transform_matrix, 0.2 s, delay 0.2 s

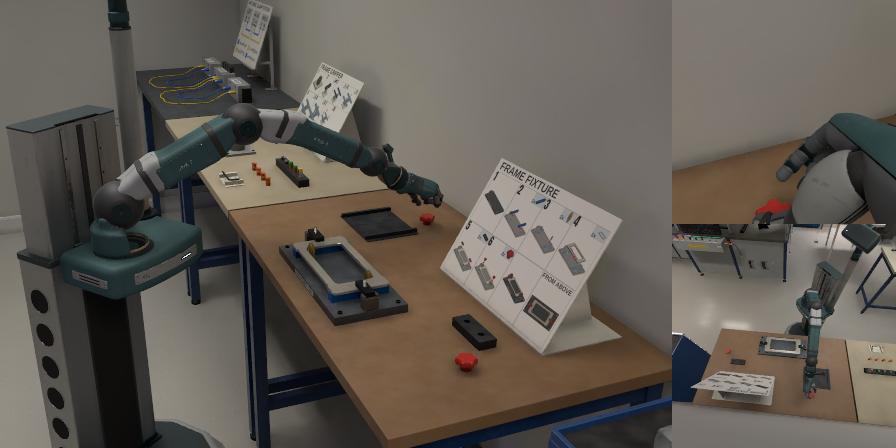R 531 663 64, -13 63 -77, 98 20 0, 21, tips 15 21 125, 16 72 126, 6 44 74. Base. Camera 1357 -1151 807, -49 79 -38, 85 52 0
matrix: -0.151 0.980 -0.131 0.531 0.752 0.200 0.628 0.663 0.641 -0.004 -0.767 0.064; gripper: 0.021; thumb: 0.015 0.021 0.125; index: 0.016 0.072 0.126; middle: 0.006 0.044 0.074
base: 0.000 0.000 0.000

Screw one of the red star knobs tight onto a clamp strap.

matrix: -0.148 0.981 -0.128 0.531 0.749 0.196 0.633 0.663 0.646 -0.002 -0.764 0.063; gripper: 0.029; thumb: 0.015 0.015 0.125; index: 0.015 0.078 0.126
